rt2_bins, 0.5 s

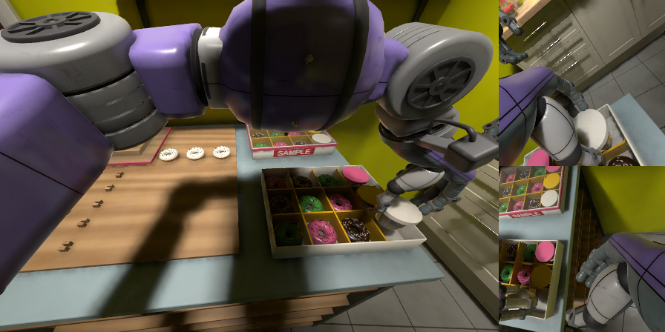R 411 -440 181, -41 68 -61, 81 -3 -59, 39, tips 15 20 124, 21 74 125, 4 74 125, -12 75 122. L 371 -273 94, 0 0 -100, 1 100 0, 53, tips 16 -11 125, 24 -79 125, 6 -79 126, -10 -42 57. Base. Camera 221 -6 323, 76 -5 -65, -7 -100 0

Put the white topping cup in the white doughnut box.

0 128 128 128 128 128 128 151 128 128 128 128 128 128 128 128 128 128 128 128 126 119 108 128 128 128 153 128 128 128 128 128 128 128 128 128 128 128 128 128 128 128
